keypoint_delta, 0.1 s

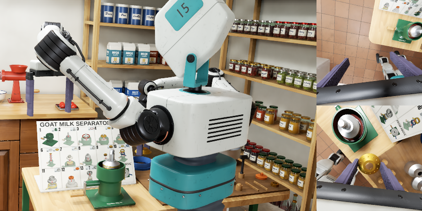R -18 523 1654, 1 100 0, 35 0 94, 67. L -336 322 1371, 0 100 0, 73 0 69, 128. Base. Camera 1530, 2 20 98, 100 -8 0

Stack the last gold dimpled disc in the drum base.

R454487483499501506495501495 L500500500500501500500501500 B500500500
